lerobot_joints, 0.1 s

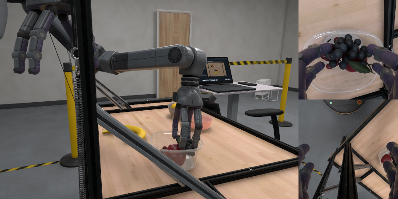R joints 56 25 -64 127 70 -115 0, 452 30 348, 0 0 -100, 0 100 0, 151, tips 22 -87 176, 22 87 176, -22 87 176, -22 -87 176. L joints 24 29 -21 81 44 -93 134, 658 333 86, -1 -17 -98, 50 -86 15, 70, tips 22 47 176, 22 -42 177, -22 -62 176, -22 64 176. Torso joints 757. Camera 858 -335 374, -44 87 -22, 90 44 -1
{"right_j1.pos": 56.2, "right_j2.pos": 25.3, "right_j3.pos": -64.0, "right_j4.pos": 126.8, "right_j5.pos": 69.9, "right_j6.pos": -115.0, "right_j7.pos": -0.1, "right_grip.pos": 100, "right_thumb_x.pos": 22.1, "right_thumb_y.pos": -87.4, "right_thumb_z.pos": 176.0, "right_index_x.pos": 22.1, "right_index_y.pos": 87.2, "right_index_z.pos": 176.1, "right_middle_x.pos": -22.1, "right_middle_y.pos": 87.2, "right_middle_z.pos": 176.1, "right_ring_x.pos": -22.1, "right_ring_y.pos": -87.2, "right_ring_z.pos": 176.1, "left_j1.pos": 24.4, "left_j2.pos": 29.3, "left_j3.pos": -21.2, "left_j4.pos": 81.0, "left_j5.pos": 44.4, "left_j6.pos": -93.5, "left_j7.pos": 134.0, "left_grip.pos": 46, "left_thumb_x.pos": 22.5, "left_thumb_y.pos": 46.6, "left_thumb_z.pos": 175.7, "left_index_x.pos": 22.1, "left_index_y.pos": -42.5, "left_index_z.pos": 176.6, "left_middle_x.pos": -22.1, "left_middle_y.pos": -61.8, "left_middle_z.pos": 175.9, "left_ring_x.pos": -22.1, "left_ring_y.pos": 63.5, "left_ring_z.pos": 176.1, "t1.pos": 756.9}

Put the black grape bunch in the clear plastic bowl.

{"right_j1.pos": 56.2, "right_j2.pos": 25.3, "right_j3.pos": -64.0, "right_j4.pos": 126.8, "right_j5.pos": 69.9, "right_j6.pos": -115.0, "right_j7.pos": 0.0, "right_grip.pos": 100, "right_thumb_x.pos": 22.1, "right_thumb_y.pos": -87.4, "right_thumb_z.pos": 176.0, "right_index_x.pos": 22.1, "right_index_y.pos": 87.2, "right_index_z.pos": 176.1, "right_middle_x.pos": -22.1, "right_middle_y.pos": 87.2, "right_middle_z.pos": 176.1, "right_ring_x.pos": -22.1, "right_ring_y.pos": -87.2, "right_ring_z.pos": 176.1, "left_j1.pos": 24.3, "left_j2.pos": 29.5, "left_j3.pos": -20.9, "left_j4.pos": 81.6, "left_j5.pos": 44.5, "left_j6.pos": -94.0, "left_j7.pos": 134.2, "left_grip.pos": 46, "left_thumb_x.pos": 22.5, "left_thumb_y.pos": 46.5, "left_thumb_z.pos": 175.8, "left_index_x.pos": 22.1, "left_index_y.pos": -42.1, "left_index_z.pos": 175.6, "left_middle_x.pos": -22.1, "left_middle_y.pos": -62.2, "left_middle_z.pos": 175.8, "left_ring_x.pos": -22.1, "left_ring_y.pos": 63.9, "left_ring_z.pos": 176.1, "t1.pos": 756.9}
